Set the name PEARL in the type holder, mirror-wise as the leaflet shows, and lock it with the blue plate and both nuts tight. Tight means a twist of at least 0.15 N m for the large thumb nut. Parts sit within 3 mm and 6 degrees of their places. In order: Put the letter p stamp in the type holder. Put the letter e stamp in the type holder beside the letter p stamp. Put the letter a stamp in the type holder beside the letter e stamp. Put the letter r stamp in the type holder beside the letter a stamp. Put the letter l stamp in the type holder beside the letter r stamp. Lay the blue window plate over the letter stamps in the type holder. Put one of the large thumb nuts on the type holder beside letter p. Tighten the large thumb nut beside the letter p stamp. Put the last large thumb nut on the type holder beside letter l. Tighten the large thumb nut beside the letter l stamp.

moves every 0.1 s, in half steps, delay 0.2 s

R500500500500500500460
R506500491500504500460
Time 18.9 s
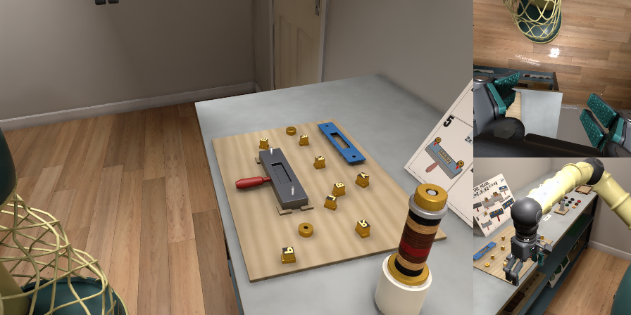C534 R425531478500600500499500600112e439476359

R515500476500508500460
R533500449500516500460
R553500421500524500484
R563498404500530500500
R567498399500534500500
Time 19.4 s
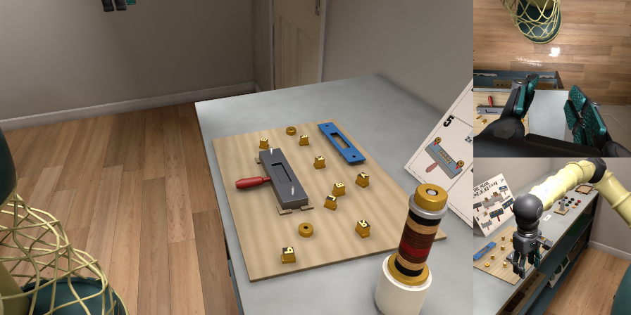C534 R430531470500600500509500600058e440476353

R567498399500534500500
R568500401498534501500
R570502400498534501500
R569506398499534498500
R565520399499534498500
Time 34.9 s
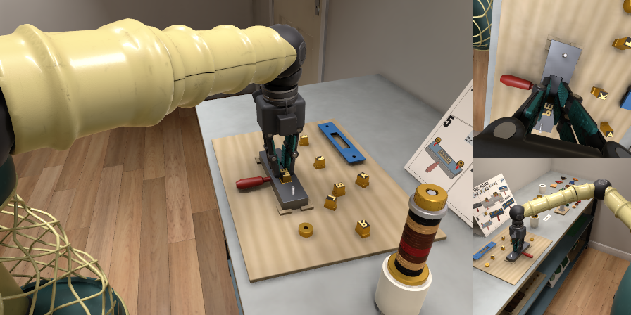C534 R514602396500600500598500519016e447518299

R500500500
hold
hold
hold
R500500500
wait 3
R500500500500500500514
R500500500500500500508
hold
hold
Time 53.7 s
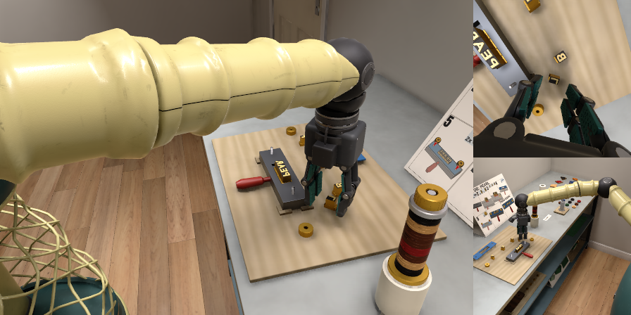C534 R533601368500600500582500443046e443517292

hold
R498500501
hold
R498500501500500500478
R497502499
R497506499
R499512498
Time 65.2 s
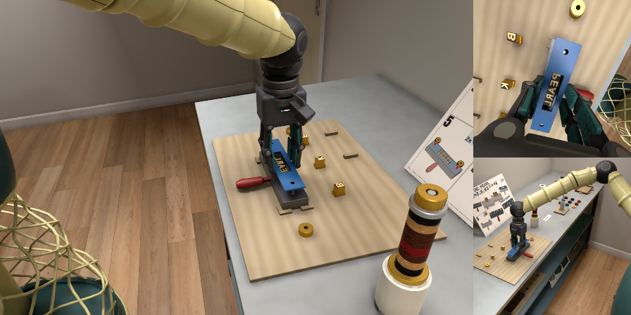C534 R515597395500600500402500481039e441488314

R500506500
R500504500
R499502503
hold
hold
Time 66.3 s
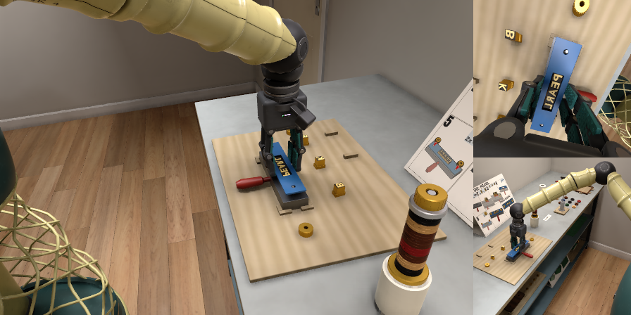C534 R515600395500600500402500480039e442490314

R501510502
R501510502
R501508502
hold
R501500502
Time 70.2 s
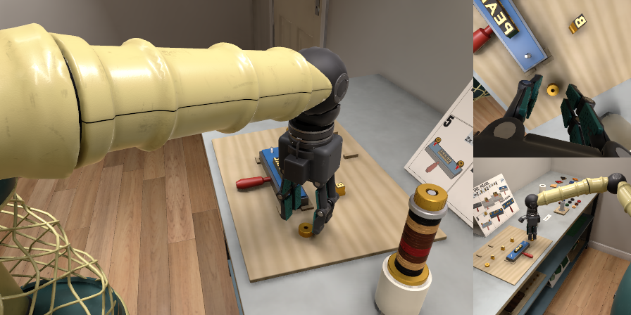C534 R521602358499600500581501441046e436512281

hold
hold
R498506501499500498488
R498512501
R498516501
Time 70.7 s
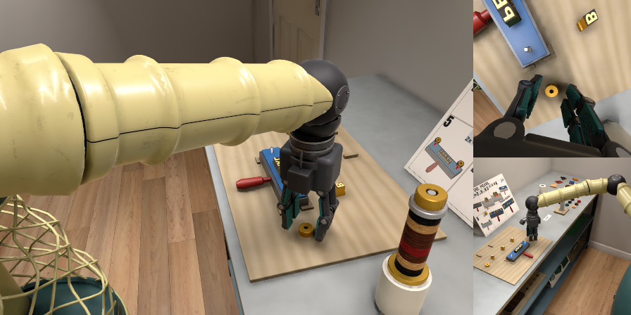C534 R521604358499600500585500447046e436513280

R501514502
R501510502
R498504501500500500466
hold
hold
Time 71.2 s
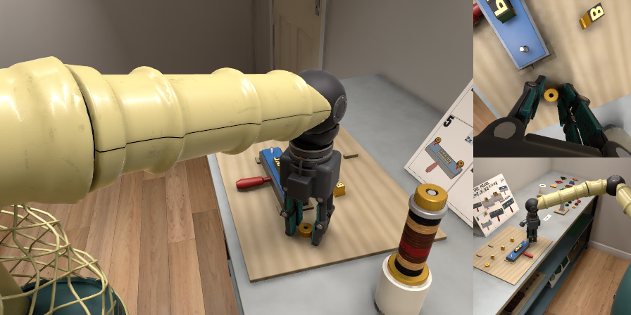C534 R521608358500600500585500447031e436515281

hold
R500496500
R500478500
R499456503
R501438504500498500500
R502434506500490500500
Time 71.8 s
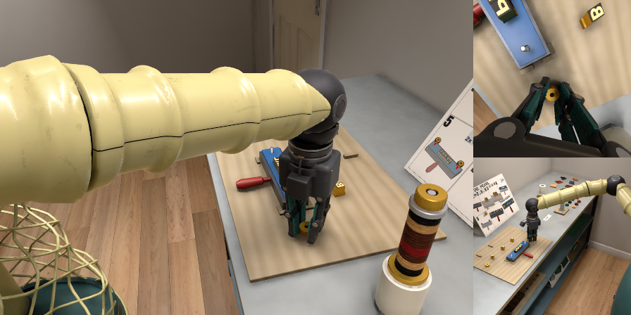C534 R521605358500600500585500448021e436513280

R498458511500464500500
R497484517500438500500
R495500525498414501500
R496500529500400500500
R496500529500394500500e512524507
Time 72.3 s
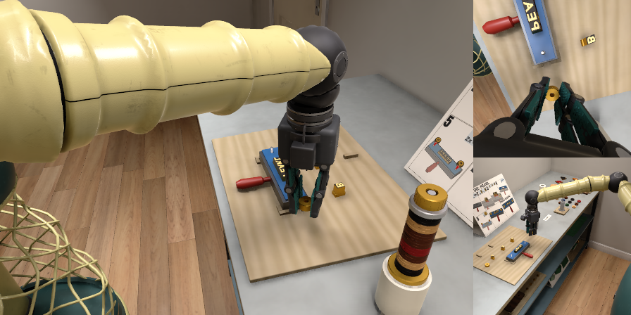C534 R521594361500600500598500479021e435510281

R496500529500394500500e512524507
R496500529500394500500e510518508
R496500529500392500500e512518511
R494498531500392500500
R494498531500394500500
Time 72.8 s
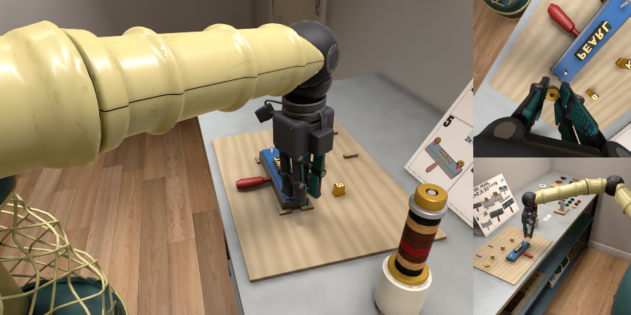C534 R520595368500600500577500564021e438515282

R496500529498396501500
R496502527498402501500
R497504521500424500500
R495508513502452499500
R497506507500476500500
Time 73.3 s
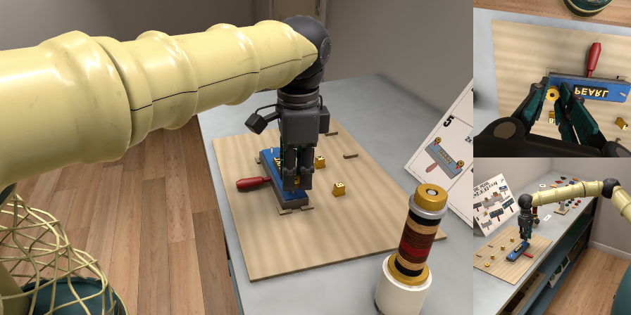C534 R519595376500600499490501599021e441519286

R499502503500492500500
hold
hold
hold
R500504500
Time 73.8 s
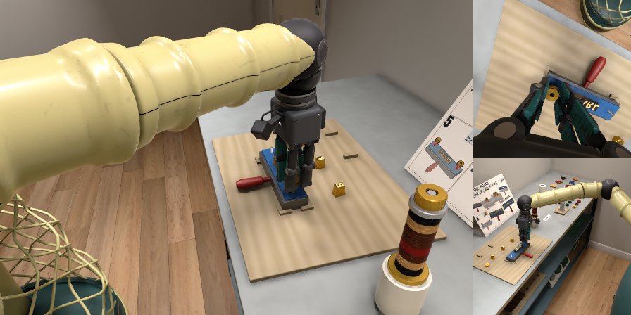C534 R518596377500600500467500594021e441520287

R500508500
R500508500
R500508500
R498508501
R498508501
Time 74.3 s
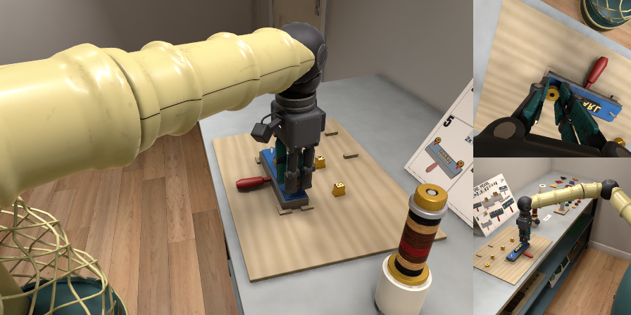C534 R519597377500600500467500594021e442521287

R498510501
R500508500
R501504502
R501502502
hold
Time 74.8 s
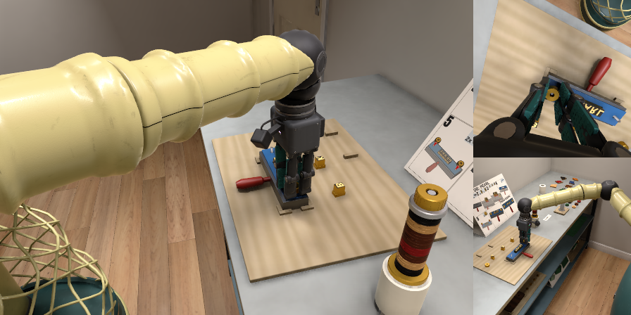C534 R518600377500600500467500594021e442522286

hold
R501500502500542500500
R501500502500586500500
R501500502500604500500e499490503
R501500502500604500500
R501500502500604500500
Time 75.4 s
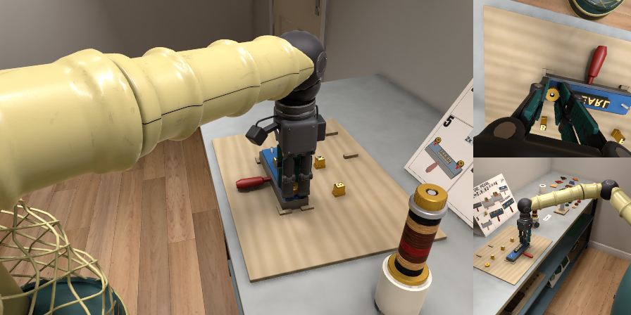C534 R518600377500600500498500600021e442520287

R502502503500606500500
R502502503500604500500
R501502502500604500500
R501502502500604500500
R501502502500604500500e500486507
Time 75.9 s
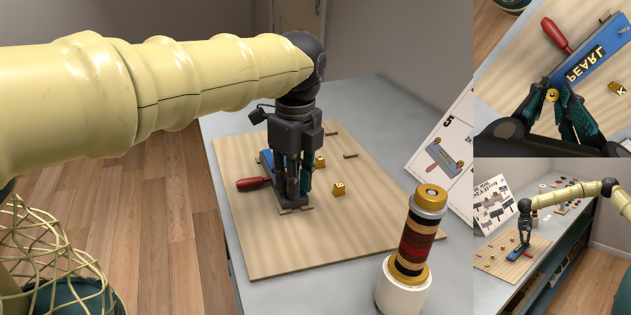C534 R518600377500600500581501558021e442516288

R503500501500606500500
R504500502500606500500
R504500502500604500500
R502500503500604500500
R502500503499604498500
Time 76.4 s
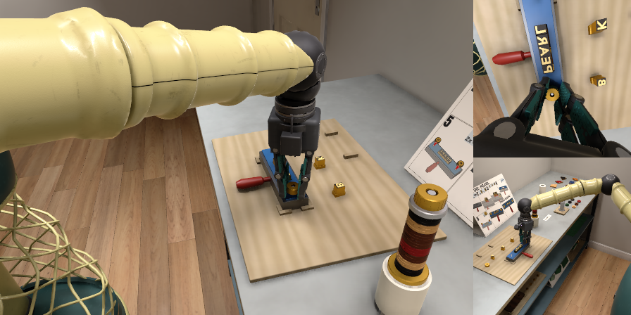C534 R518600377499600500594501465021e441511290

R502500503499604498500
R502500503500604500500
R502500503500604500500e499482513
R502500503500604500500
R502500503500606500500
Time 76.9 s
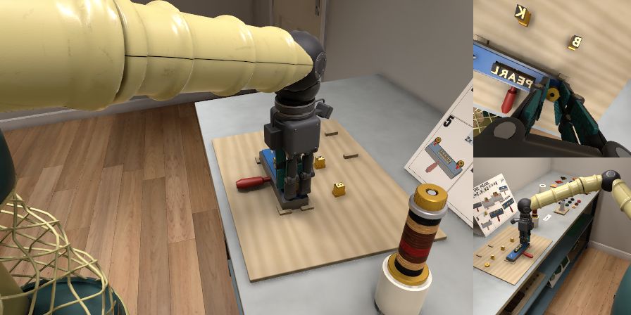C534 R518600377499600500524500403021e441505293

R502500503499606498500
R502500503499606498500
R502500503500608500500
R502500503500610500500
R501502504500610500500e491428562
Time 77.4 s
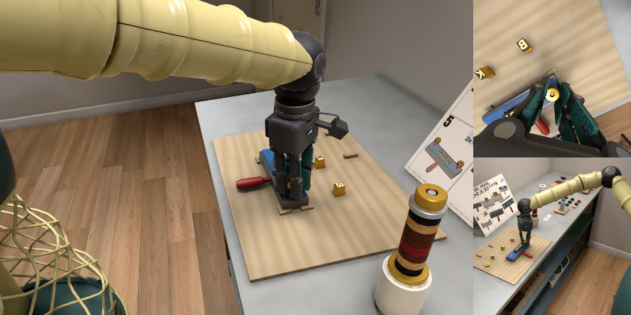C534 R518600377500600500433500426021e440498298

R502500503499612498500e486410584
R502500503497610499515
R502500503499576498506e493462543
R503500501499532498500
hold
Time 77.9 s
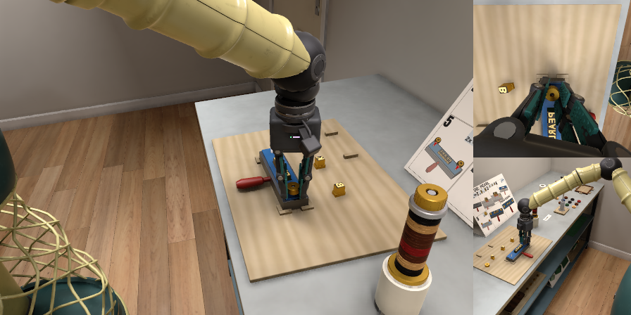C534 R518600378500600500402500520025e437483312

R500498500500496500500
R500500500500460500500
R497500499500416500500
R499500498500394500500
R500500500500392500500e508548454
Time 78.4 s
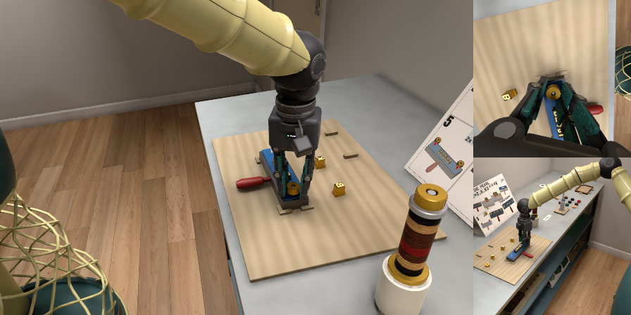C534 R519600378501600500402501522027e437481313

R499500503500392500500
R500500500500392500500
R500500500500392500500
R500500500500392500500
R500500500500394500500
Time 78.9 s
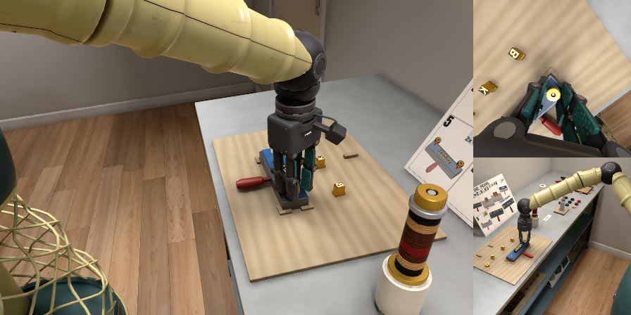C534 R518600377500600500437500422027e439495300

R498502501500394500500
R500500500500396500500
R501500502500396500500
R500500500500398500500
R498500501500398500500
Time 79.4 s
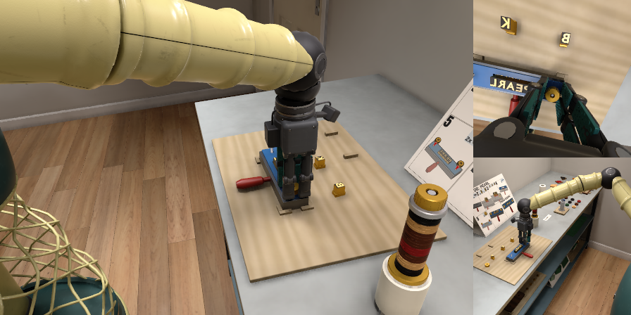C534 R518600377500600500522500403027e440502296

R498500501500396500500
R501500502500396500500
R500502500500396500500
R500500500500398500500
R498500501500398500500
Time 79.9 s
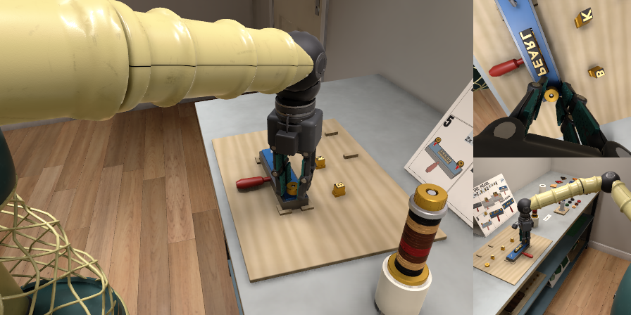C534 R518600377500600500593500464027e441509292

R498498501500398500500
R500500500500396500500
R500500500500396500500
R500500500500396500500
R501498502500396500500
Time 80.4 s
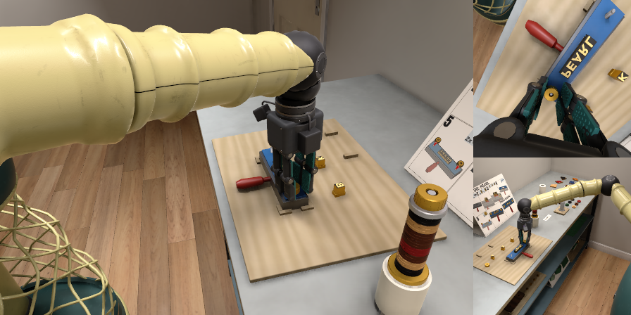C534 R519600377500600500582500557027e441514289

R498500501500398500500
R498500501500398500500
R500500500499398498473
R500500500499428498500
R499500503500470500500
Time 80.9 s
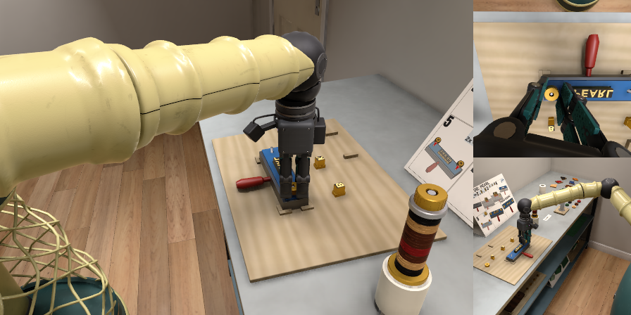C534 R518600377500600500499500600027e442519288

R501500502
R501500502500500500500
hold
hold
R501500502500544500500
R501500502500588500500
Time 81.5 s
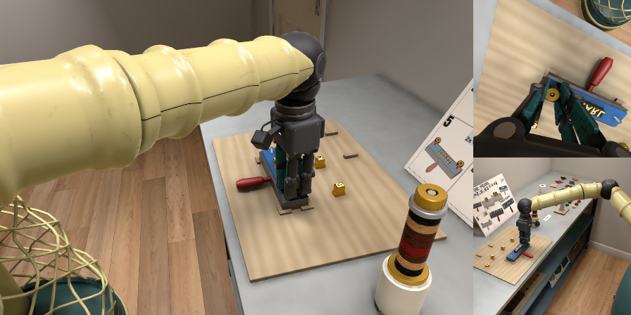C534 R518600377501600500467500594021e442520287

R501500502500604500500e501490504
R501500502500604500500
R501500502500606500500
R501500502500606500500
R502500503500606500500
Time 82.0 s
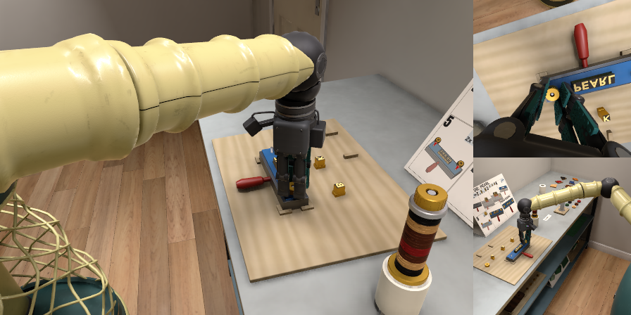C534 R518600377500600499553501585021e442516288

R502500503500606500500
R502500503500606500500
R502500503499606498500
R502500503499606498500
R502500503502606499500
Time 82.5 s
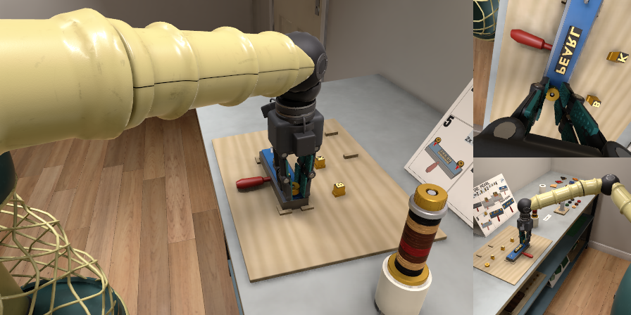C534 R518600377499600500599501513021e441512290

R502500503502606499500
R503500505499606498500
R503500505499606498500
R502500503501606497500
R504500502501606497500e498480511
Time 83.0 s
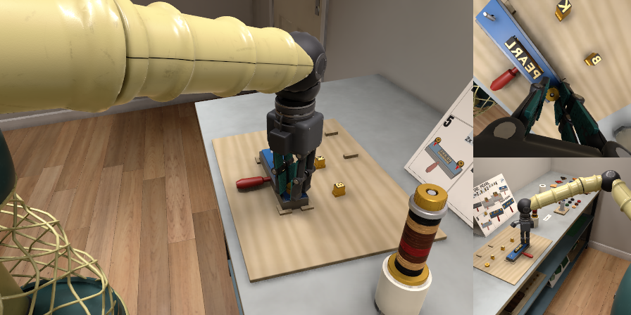C534 R518600377499600500567500425021e441506293

R504500502500604500500
R504500502502606499500
R504500502499610498500
R502500503499610498500
R502500503499610498500e493452536
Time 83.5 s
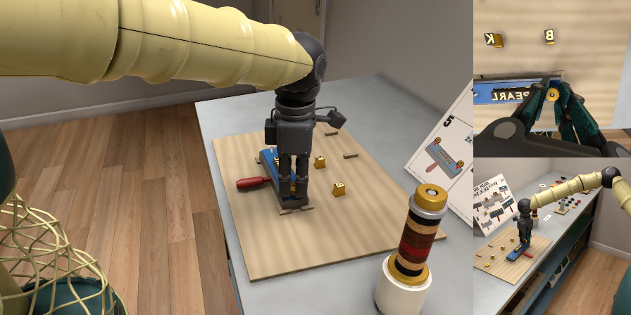C534 R518601377499600501475500403021e440500297

R502500503499610498500e489424565
R502500503499614498500e488424571
R502500503499616498500
R501500502499616498500
R501500502499606498515
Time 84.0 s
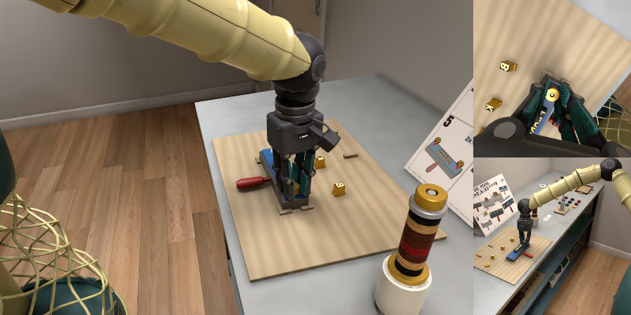C534 R518601377500600501404500472021e438485309

R501500502500568500506
R501498502500526500500
hold
R500500500499492498500
R499500503499452498500
